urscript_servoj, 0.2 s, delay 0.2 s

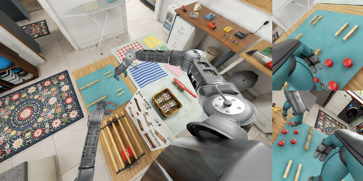R joints 55 57 -68 86 99 -53 -48, 564 -272 1097, 0 0 -100, 44 90 0, 42, tips 15 18 124, 23 75 125, 6 76 125, -10 40 66. L joints 26 15 -54 86 17 -55 22, 518 -15 965, 0 0 -100, -85 52 0, 28, tips 15 -25 124, 24 -68 125, 6 -68 125, -10 -40 66. Torso joints 592. Base. Camera 200 -45 1734, 28 -31 -91, -74 -67 0
servoj([0.9545, 0.9922, -1.1839, 1.5049, 1.7273, -0.9218, -0.8362]) # right
rq_move(143) # right
set_thumb([0.015, 0.018, 0.124]) # right
set_index([0.023, 0.075, 0.125]) # right
set_middle([0.006, 0.076, 0.125]) # right
set_ring([-0.010, 0.040, 0.066]) # right
servoj([0.4591, 0.2673, -0.9478, 1.4938, 0.2966, -0.9601, 0.3846]) # left
rq_move(182) # left
set_thumb([0.015, -0.025, 0.124]) # left
set_index([0.024, -0.068, 0.125]) # left
set_middle([0.006, -0.068, 0.125]) # left
set_ring([-0.010, -0.040, 0.066]) # left
set_torso([0.592])
set_base([0.000, 0.000, 0.0000])

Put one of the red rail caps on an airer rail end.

servoj([0.9552, 0.9927, -1.1838, 1.5059, 1.7271, -0.9226, -0.8353]) # right
rq_move(142) # right
set_index([0.023, 0.076, 0.125]) # right
servoj([0.4571, 0.2638, -0.9480, 1.4797, 0.2958, -0.9482, 0.3806]) # left
rq_move(172) # left
set_thumb([0.015, -0.022, 0.124]) # left
set_index([0.024, -0.072, 0.125]) # left
set_middle([0.006, -0.072, 0.125]) # left
set_ring([-0.010, -0.041, 0.065]) # left
set_base([0.000, 0.000, 0.0004])
